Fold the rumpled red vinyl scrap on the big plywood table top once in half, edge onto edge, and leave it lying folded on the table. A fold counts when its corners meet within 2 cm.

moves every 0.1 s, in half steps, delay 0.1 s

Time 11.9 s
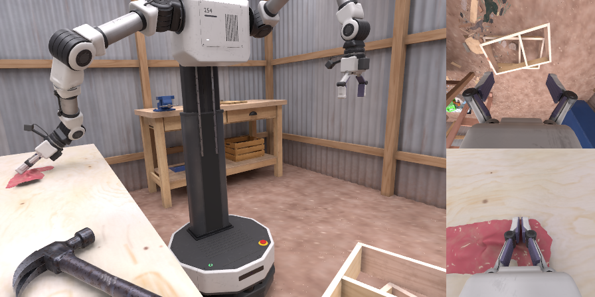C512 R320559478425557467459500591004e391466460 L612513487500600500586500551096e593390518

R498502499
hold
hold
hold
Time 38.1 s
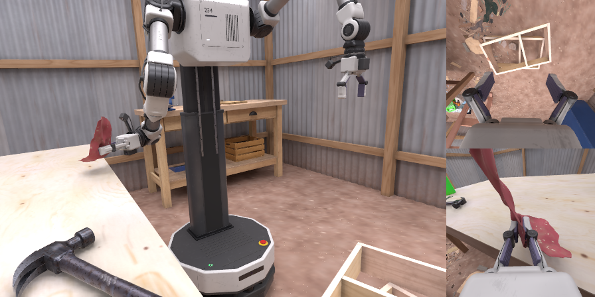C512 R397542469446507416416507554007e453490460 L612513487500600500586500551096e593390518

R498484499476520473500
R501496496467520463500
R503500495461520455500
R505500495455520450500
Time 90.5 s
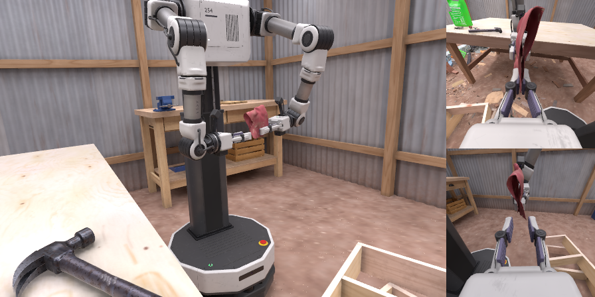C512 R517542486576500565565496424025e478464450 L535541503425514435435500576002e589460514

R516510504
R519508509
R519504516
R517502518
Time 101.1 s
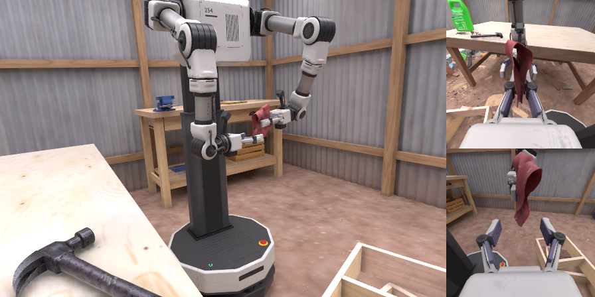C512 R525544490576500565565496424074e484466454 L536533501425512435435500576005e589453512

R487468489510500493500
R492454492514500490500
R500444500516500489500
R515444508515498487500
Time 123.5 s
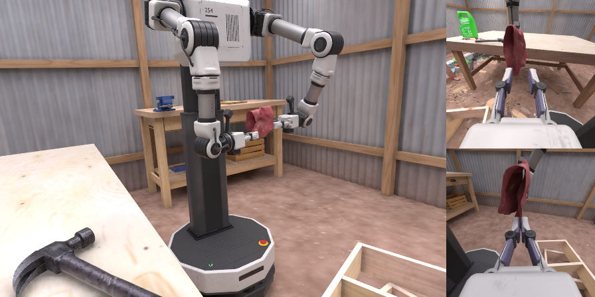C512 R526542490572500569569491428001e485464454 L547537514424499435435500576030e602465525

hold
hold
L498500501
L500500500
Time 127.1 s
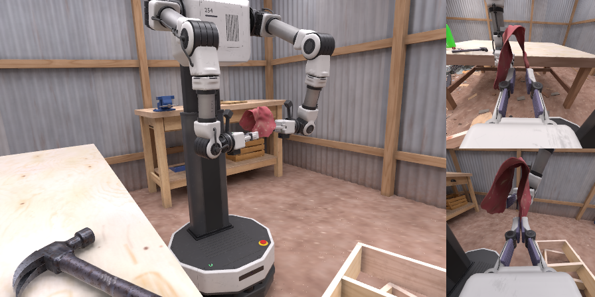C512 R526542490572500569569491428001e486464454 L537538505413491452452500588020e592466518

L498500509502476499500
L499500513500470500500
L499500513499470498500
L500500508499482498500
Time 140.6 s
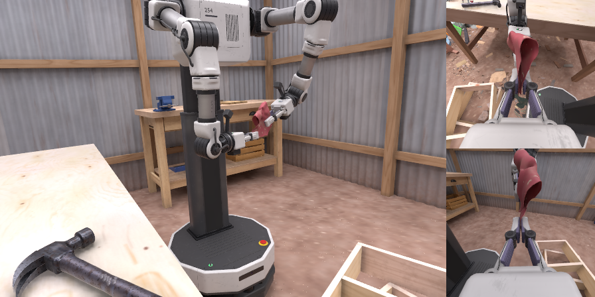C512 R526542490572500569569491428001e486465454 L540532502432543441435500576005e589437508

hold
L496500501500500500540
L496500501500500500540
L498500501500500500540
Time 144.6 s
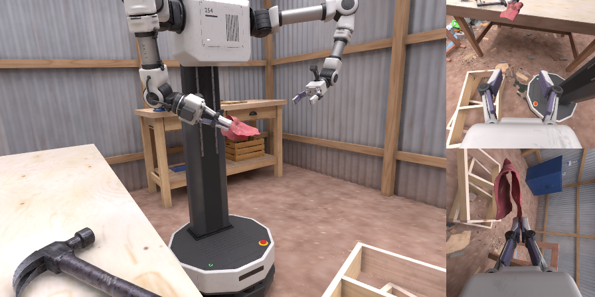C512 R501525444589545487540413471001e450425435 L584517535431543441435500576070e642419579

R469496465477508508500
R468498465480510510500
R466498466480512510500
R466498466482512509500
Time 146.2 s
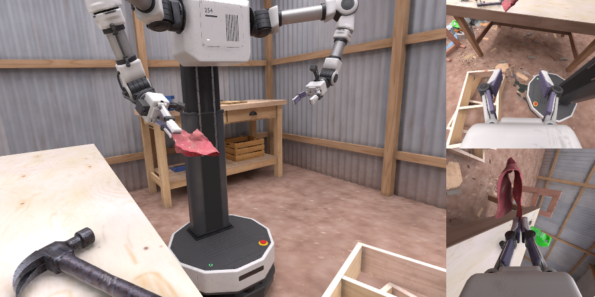C512 R467524417553552433545416471001e425421436 L584517535431543441435500576070e642419579

R441500473502534501500
R441500473502534501500
R441500473501536502500
R441500473500536500500
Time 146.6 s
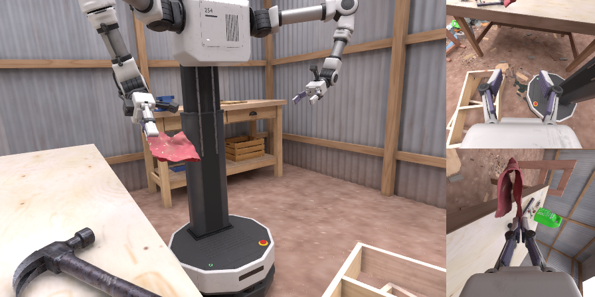C512 R455524411535553423538417460001e420420437 L584517535431543441435500576070e642419579

R441500473500536500500
R443500474502536501500
R444500478502536501500
R447500480502536499500
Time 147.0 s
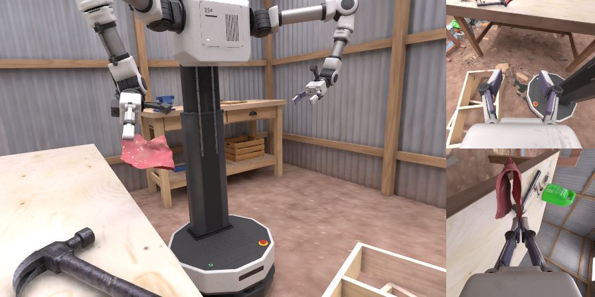C512 R443524406514554417526417450001e419420438 L584517535431543441435500576070e642419579

R447500480500534500500
R447500481500534500500
R449502489502534499500
R448504494501536498500
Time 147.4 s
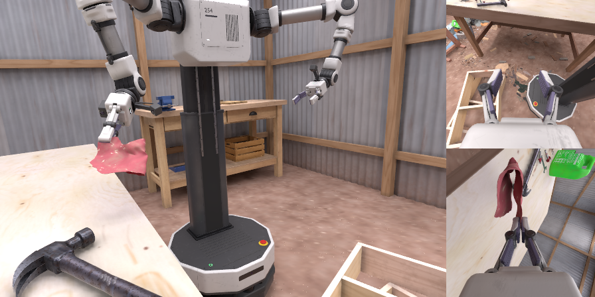C512 R431524402493555417512417445001e419419438 L584517535431543441435500576070e642419579

R446504498501536496500
R443506503500536494500
R442508508500538492500
R439508513500538492500
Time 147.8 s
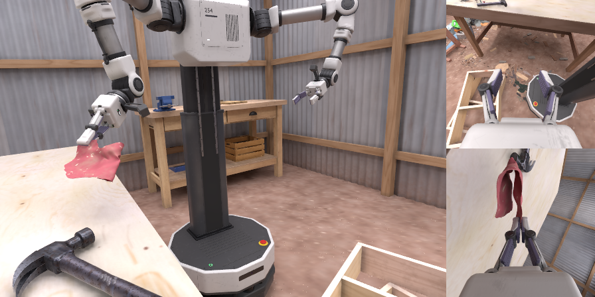C512 R420525402474556421494418443001e418419438 L584517535431543441435500576070e642419579

R440508517498538492500
R445510517498538492500
R456508514498530494500
R467506509499520496500
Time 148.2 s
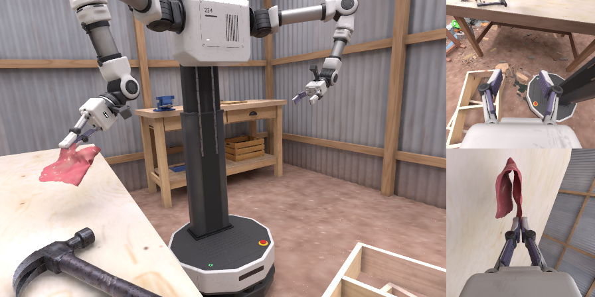C512 R408527405457557430475418448001e416420439 L584517535431543441435500576070e642419579

R483502505499512498500
hold
R498500501
hold
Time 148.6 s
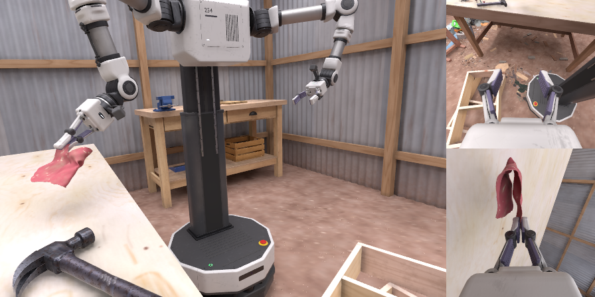C512 R405527406452558434470418451001e415420439 L584517535431543441435500576070e642419579

hold
hold
hold
hold
R496518501496500499500
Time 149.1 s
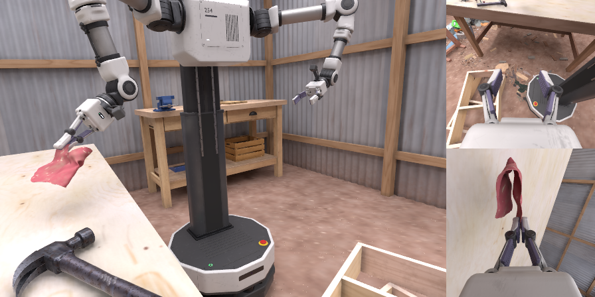C512 R405527406452558434470418451001e415420439 L584517535431543441435500576070e642419579

R497536503490502503500
R502554506487504506500
R507566509486506508500
R507570510484506509500
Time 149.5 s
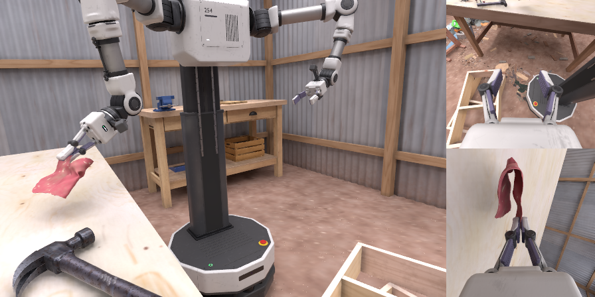C512 R405536407449551430472414458001e426429436 L584517535431543441435500576070e642419579

R506570513483506507500
R506562515485506506500 L496498501
R508550512488506508500
R505538511491504507500
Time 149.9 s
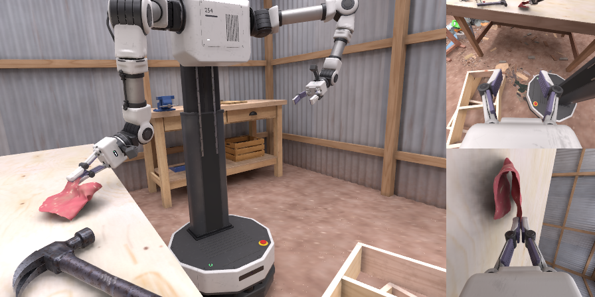C512 R407550409444539427475408469001e444450437 L584517535431543441435500576070e642419579

R505530509493502506500
R502518506
R501510504
R501504502
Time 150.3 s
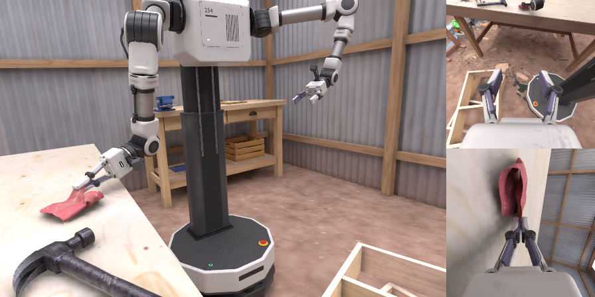C512 R408556411441534427478406473001e450460441 L584517535431543441435500576070e642419579

hold
hold
R498500501500500500517
hold
hold
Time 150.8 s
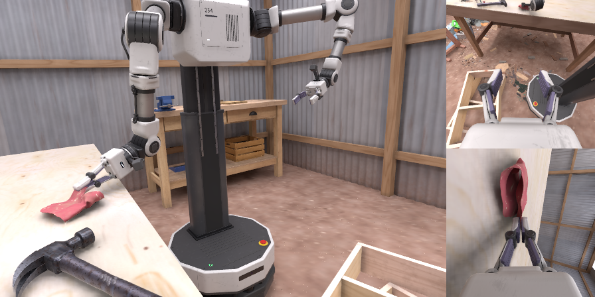C512 R408556411441534427478406473004e451461441 L584517535431543441435500576070e642419579

hold
hold
R502502506
R505502511
R509500516
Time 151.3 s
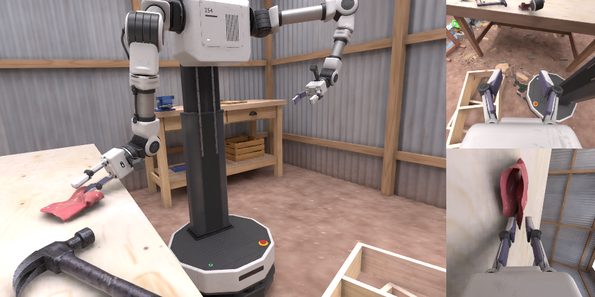C512 R409556411441534427478406473019e451461441 L584517535431543441435500576070e642419579

R514500519
R517500524
R520500526
R517498524
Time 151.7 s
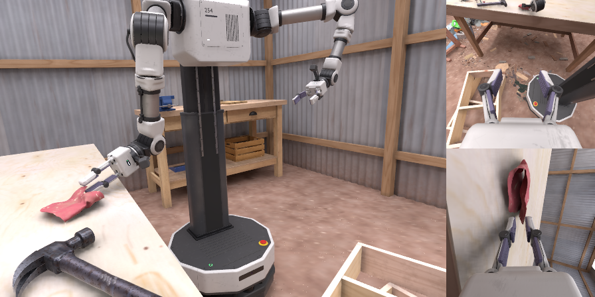C512 R412556416441534427478406473019e454461442 L584517535431543441435500576070e642419579

R514496521
R508498512
hold
hold
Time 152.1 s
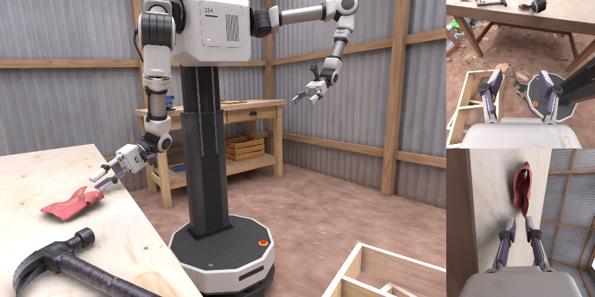C512 R415555420441535427478406473019e458461442 L584517535431543441435500576070e642419579

R496500501
hold
R498492501503502497500
R496476499508502492500
R491456496517502487525
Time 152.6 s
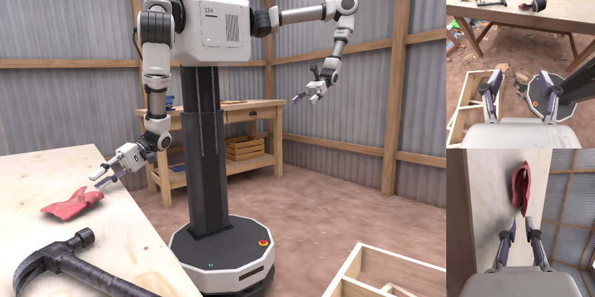C512 R415554420441537428477407472019e458460442 L584517535431543441435500576070e642419579

R488442493524500481500
R485438492527500478500
R483442492528500475500
R480446489530500475500
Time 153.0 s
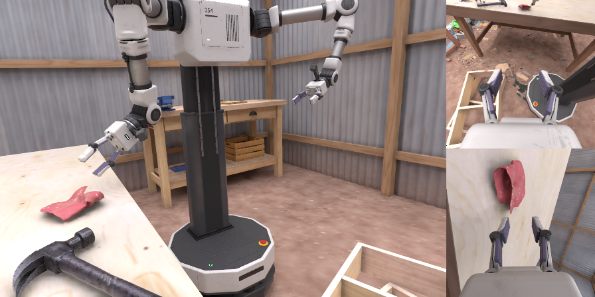C512 R413541419447556436464417456044e444438435 L584517535431543441435500576070e642419579

R480450487528500475500
R479454485529500477500
R477456484529500477500
R474460480528500475500
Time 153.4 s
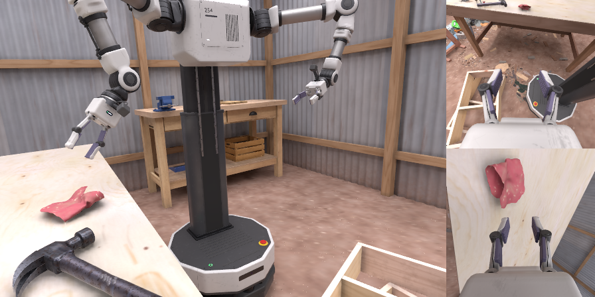C512 R409530416459577452451437440044e413415440 L584517535431543441435500576070e642419579

R473466478528500475500
R478474479523500479500
R483484484519498484500
R489492489512498490500
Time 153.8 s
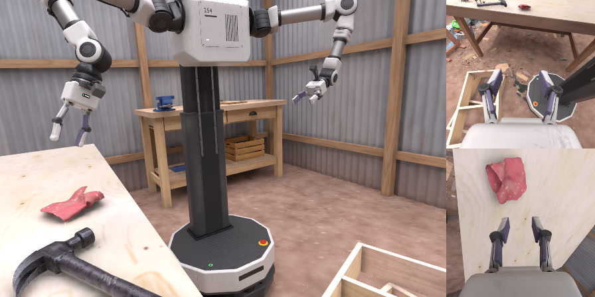C512 R404523412473591468442458430044e384411457 L584517535431543441435500576070e642419579

hold
R498500499
hold
hold
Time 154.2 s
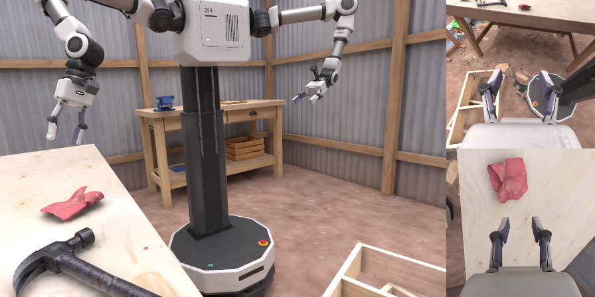C512 R404523411476593471441462428044e379413460 L584517535431543441435500576070e642419579

hold
hold
R498502499
hold
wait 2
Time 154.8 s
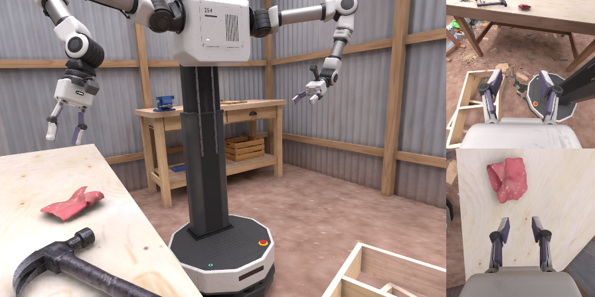C512 R404523410476593471441462428044e379413460 L584517535431543441435500576070e642419579

R498506499e497504503 L498504501
R498518499e497518503 L498516501e501518502
R498532501e499532502 L498532499e500532500
R498546501e503540497 L498544499e500546494
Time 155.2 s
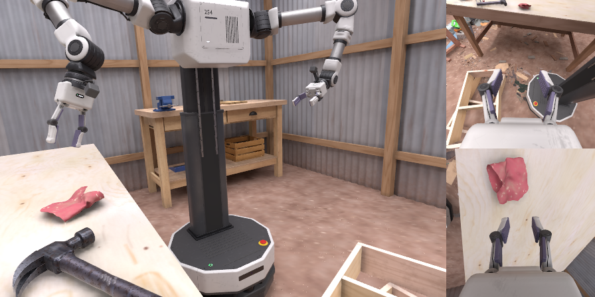C512 R404525410476593471441462428044e379414460 L584519535431543441435500576070e642421579

R499556498e514540490 L498552499e499552488
R499556498e513540488 L498554501e499554488
R500550500e503542497 L498548501e499548496
R498544501e497544503 L498542501e501544502
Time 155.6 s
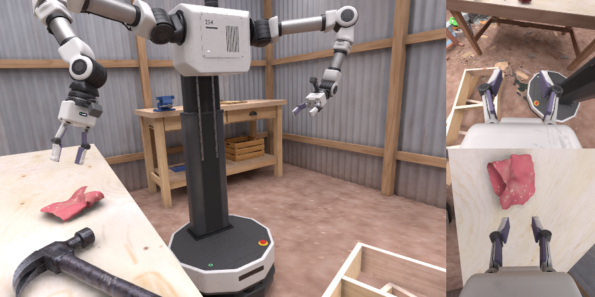C512 R404537410476593471441462428044e382423458 L584531535431543441435500576070e642431577

R496536501e486546510 L498534501e501538512
R498522501e480540516 L498520501e503524518
R498508501499500498500e488518510 Le501510512
Re498502501
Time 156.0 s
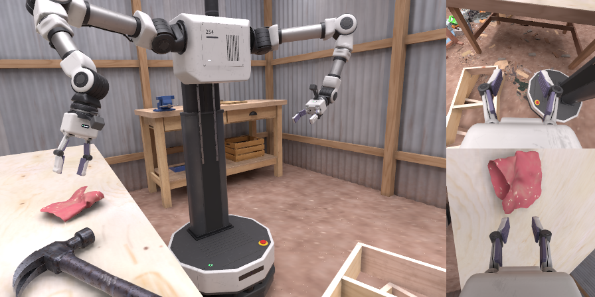C512 R404543411476593471441462428044e379433460 L584537535431543441435500576070e642439579

hold
hold
L498500499
R495502497503500497500
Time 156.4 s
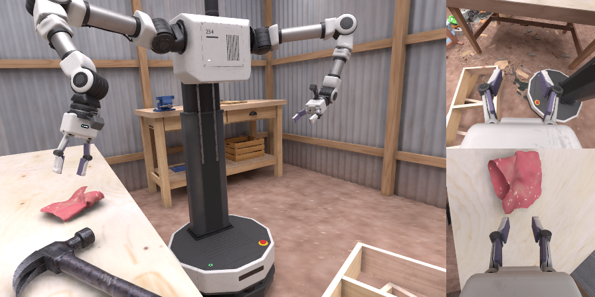C512 R404543410476593471441462428044e379433460 L584537535431543441435500576070e642439579

R492504492510500493500
R487506489517500487500
R482506486522500481500
R481506483525500478500
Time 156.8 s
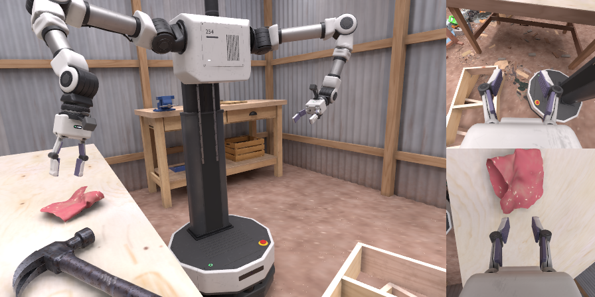C512 R402544409483596480439473425044e379433460 L584537535431543441435500576070e642439579

R480508481527500478500
R483506482524500481500
R487504485517500485500
R493502490510500491500
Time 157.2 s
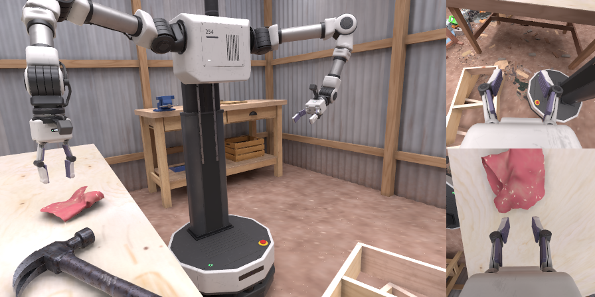C512 R398545405497600498437496423044e384432456 L584537535431543441435500576070e642439579

hold
hold
R498502501
hold
R500512500500500500512
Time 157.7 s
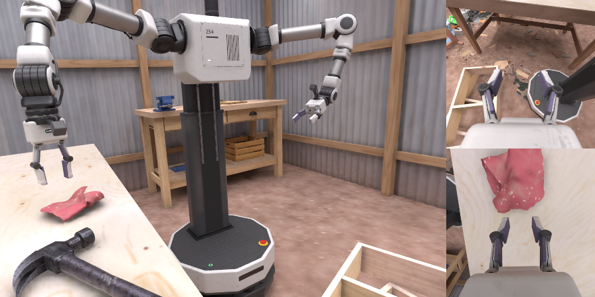C512 R398545404500600500437500423044e387432454 L584537535431543441435500576070e642439579

R506526498498500499500
R510540497
R510548497
R508546498
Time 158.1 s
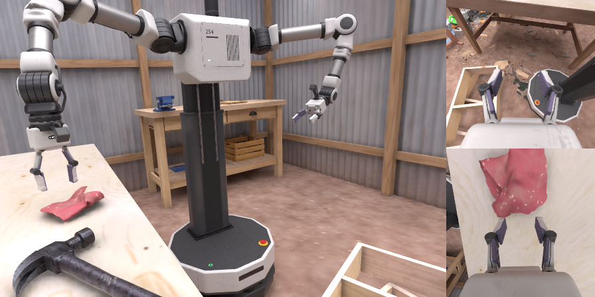C512 R399550404500600500437500423056e391433451 L584537535431543441435500576070e642439579

R502538499
R498530501
R498520499
R498514499
